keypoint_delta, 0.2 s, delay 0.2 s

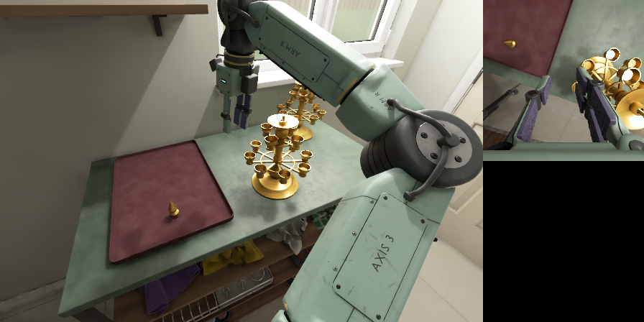R -19 247 476, -9 99 10, 70 -1 72, 38. Base. Camera 522, 0 62 79, 100 0 0

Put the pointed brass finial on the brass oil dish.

R431558475515500476487501497 B500500500
